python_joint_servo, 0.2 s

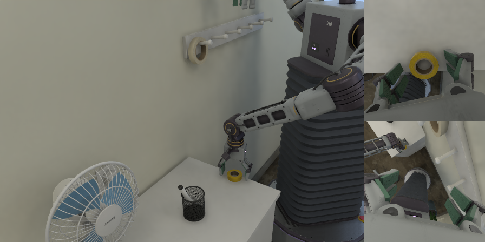R joints 147 20 -113 87 142 -95 59, 463 -20 647, 0 0 -100, 0 -100 0, 112. L joints 76 43 -110 86 80 -60 107, 565 243 20, 0 -1 -100, 86 -51 0, 94. Torso joints 392. Camera 859 1197 779, -8 -89 -45, -99 12 -7
right.servo_j([2.573, 0.348, -1.964, 1.524, 2.481, -1.666, 1.027])
right.gripper.move(0.112)
left.servo_j([1.321, 0.757, -1.913, 1.510, 1.398, -1.048, 1.871])
left.gripper.move(0.094)
torso.move(0.392)

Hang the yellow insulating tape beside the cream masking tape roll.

left.servo_j([1.320, 0.755, -1.912, 1.506, 1.400, -1.048, 1.870])
left.gripper.move(0.054)
